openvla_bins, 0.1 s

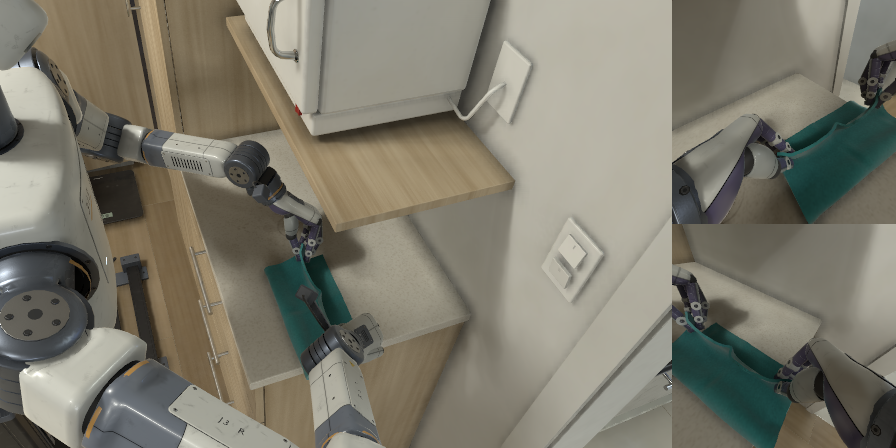R 12 210 1045, -32 35 88, 82 -36 44, 0, tips 14 38 126, 21 50 126, 4 51 126, -12 47 122, -27 49 109. L -67 63 1172, -1 92 38, -98 7 -18, 0, tips 14 -39 125, 22 -52 126, 4 -52 126, -13 -47 121, -28 -49 109. Base. Camera 1778, 8 -68 -73

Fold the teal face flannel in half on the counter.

130 128 129 128 127 130 0 128 128 128 128 128 128 128 128 128 128 128 128 128 128 128 129 128 129 128 127 129 0 128 128 128 128 128 128 128 128 128 128 128 128 128 128 128 128 128 128
